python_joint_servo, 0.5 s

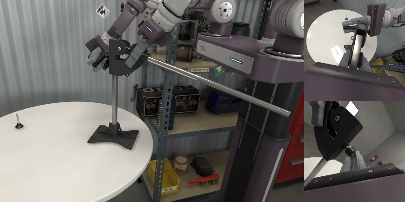R joints 9 77 66 93 81 -19, 599 -12 280, 30 95 -10, 56 -9 83, 15. L joints -11 25 121 80 18 -107, 486 23 297, 42 -39 -82, -69 -73 0, 29. Torso joints 905. Camera 664 686 467, -32 -86 -40, -94 32 7
right.servo_j([0.158, 1.346, 1.151, 1.628, 1.406, -0.337])
right.gripper.move(0.015)
left.servo_j([-0.198, 0.433, 2.117, 1.402, 0.308, -1.870])
left.gripper.move(0.029)
torso.move(0.905)

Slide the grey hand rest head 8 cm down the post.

right.servo_j([0.152, 1.292, 1.174, 1.623, 1.405, -1.040])
right.gripper.move(0.012)
left.servo_j([-0.196, 0.430, 2.118, 1.385, 0.318, -1.860])
left.gripper.move(0.018)
